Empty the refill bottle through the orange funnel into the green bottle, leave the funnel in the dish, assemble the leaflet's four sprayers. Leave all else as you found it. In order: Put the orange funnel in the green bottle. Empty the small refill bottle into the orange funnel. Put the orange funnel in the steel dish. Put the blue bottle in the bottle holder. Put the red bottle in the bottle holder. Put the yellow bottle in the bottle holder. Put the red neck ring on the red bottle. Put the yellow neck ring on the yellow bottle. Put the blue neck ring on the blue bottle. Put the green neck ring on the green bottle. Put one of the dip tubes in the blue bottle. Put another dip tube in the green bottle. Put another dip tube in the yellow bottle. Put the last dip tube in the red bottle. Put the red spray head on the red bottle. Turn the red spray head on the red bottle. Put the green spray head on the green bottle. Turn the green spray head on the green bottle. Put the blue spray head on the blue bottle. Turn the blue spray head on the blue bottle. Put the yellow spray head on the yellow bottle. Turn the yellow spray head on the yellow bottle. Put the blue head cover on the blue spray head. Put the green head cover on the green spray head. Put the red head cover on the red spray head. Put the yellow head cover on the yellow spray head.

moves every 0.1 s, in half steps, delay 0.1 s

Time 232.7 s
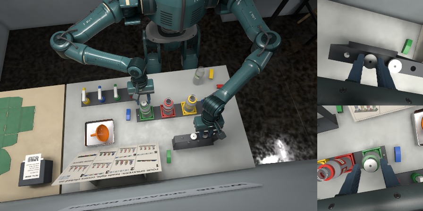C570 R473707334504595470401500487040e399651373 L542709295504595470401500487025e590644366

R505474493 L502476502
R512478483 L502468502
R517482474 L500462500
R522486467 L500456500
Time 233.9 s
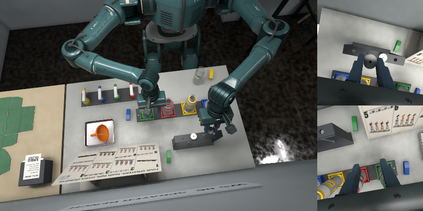C570 R485697314504595470401500488040e413647361 L542683295504595470401500487025e590633368

R522494471 L502482500
R515496478 L502492500
R510498485
hold
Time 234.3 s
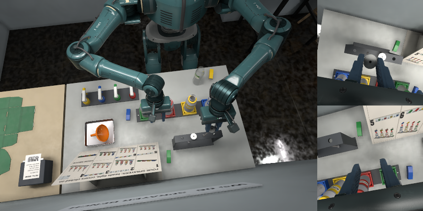C570 R489696308504595470401500488040e419646358 L542680295504595470401500487025e590630368

hold
hold
hold
L498498500
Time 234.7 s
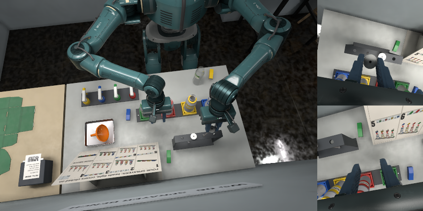C570 R490696308504595470401500487040e420646357 L542680295504595470401500487025e590630368

L498496500
L496492499
L498492500
L498490500
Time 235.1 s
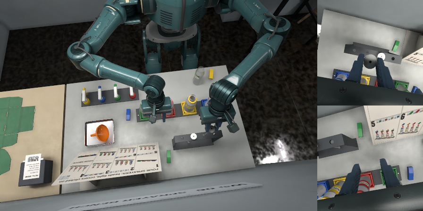C570 R490696308504595470401500487040e420646357 L542679295504595470401500487025e589630368

L498490502
L498488502
L500488500
L500488500
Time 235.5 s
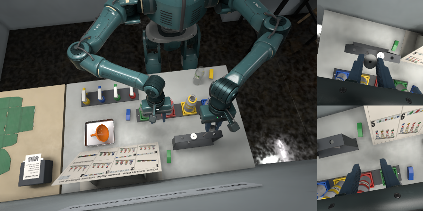C570 R490696308504595470401500487040e420646357 L542676295504595470401500487025e589629368

L500488500
L498488500
L498488500
L500490500
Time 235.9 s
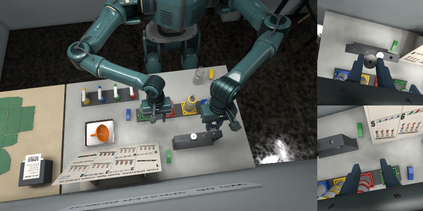C570 R490696308504595470401500488040e420646357 L541674295504595470401500487025e588628368

L500488500
L500488500
L500488500
L500490498
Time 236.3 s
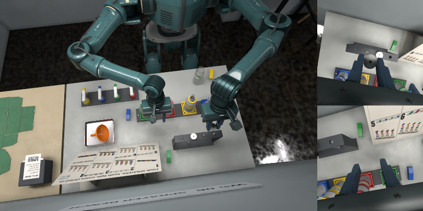C570 R490696308504595470401500488040e420646357 L541672295504595470401500487025e588627368

L500490498
L500492500
hold
hold
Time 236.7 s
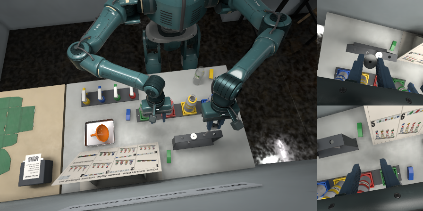C570 R490696308504595470401500488040e420646357 L541670295504595470401500487025e587626369

L502500498
hold
L500500500
hold
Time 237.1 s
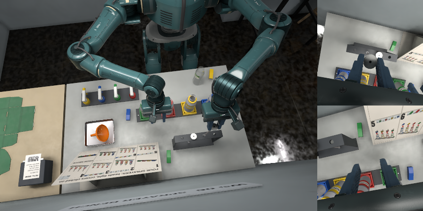C570 R490696308504595470401500487040e420646357 L542670295504595470401500487025e587626369

L500496500
L500492500
L500488502
L499486504
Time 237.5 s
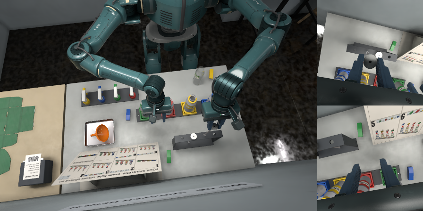C570 R490696308504595470401500487040e420646357 L542669295504595470401500487025e587625369

L499484510500502500500
L498482518500504500500
L494482528500504500500
L491486539500506500500
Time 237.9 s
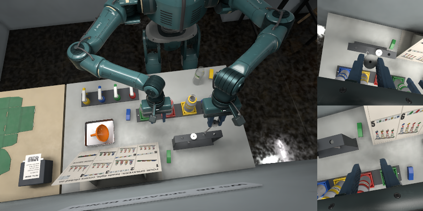C570 R490696308504595470401500487040e420646357 L541665297504595469401500489025e588624369

L492492547500508500500
L491496553502508500500
L491498557502508500500
L488500559500510500500
